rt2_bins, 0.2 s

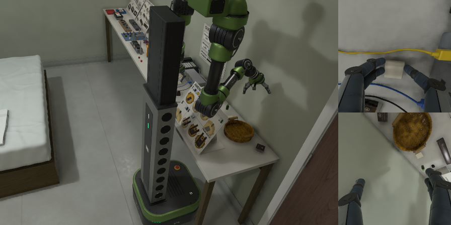R 485 -114 344, 41 11 -91, -72 65 -24, 126, tips 0 -75 146, 12 74 147, -12 74 147. L 305 597 21, 0 0 -100, 100 -5 0, 39, tips 0 28 145, 12 -28 147, -12 -28 146. Base. Camera -612 -1136 1208, 35 70 -62, 92 -38 8

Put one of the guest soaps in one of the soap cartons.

0 128 128 128 128 128 128 0 128 128 128 128 128 128 128 128 128 130 109 141 128 128 94 207 128 128 128 128 128 128 128 128 128 128 128 128
